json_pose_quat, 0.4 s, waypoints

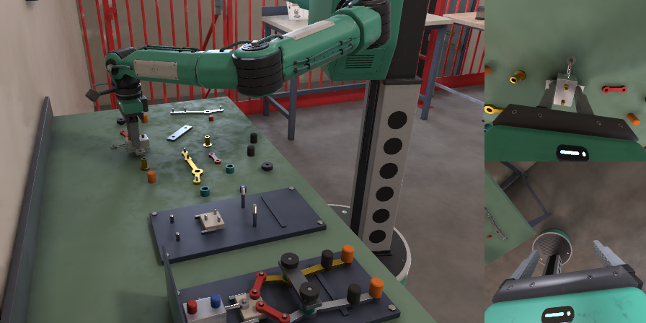R 456 -322 1143, -1 0 -100, -9 -100 0, 110. L 703 307 902, 0 0 -100, 36 -93 0, 37. Base. Camera 471 1393 1397, -5 -88 -47, -100 6 0
{"right": {"position": [0.456, -0.322, 1.143], "rotation": [0.001, -0.999, 0.045, 0.003], "gripper": 0.110}, "left": {"position": [0.703, 0.307, 0.902], "rotation": [0.002, 0.983, 0.184, 0.000], "gripper": 0.037}, "base": [0.000, 0.000, 0.000]}

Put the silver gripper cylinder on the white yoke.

{"left": {"position": [0.688, 0.348, 0.960], "rotation": [0.000, 0.911, 0.413, 0.001], "gripper": 0.000}}
